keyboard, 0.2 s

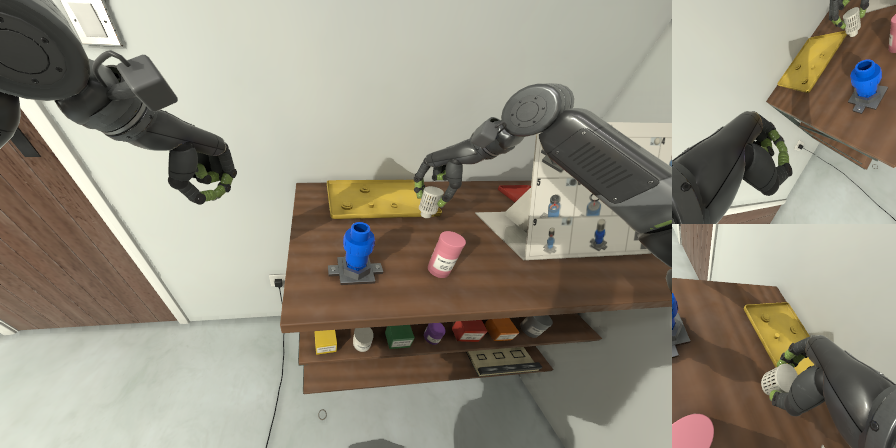R 226 252 444, -1 100 0, -60 0 80, 34, tips 15 21 124, 24 69 125, 6 70 125, -10 41 57, -21 41 52. L -183 191 305, 0 100 0, -38 0 -92, 0, tips 17 -40 106, 19 -50 107, 7 -44 67, -10 -42 59, -21 -41 54. Base. Head -8 22. Camera 1205, 2 61 80, 100 -3 0

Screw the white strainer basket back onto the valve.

R> a10 r22 s4 q2 x15 ring -1 1 -1
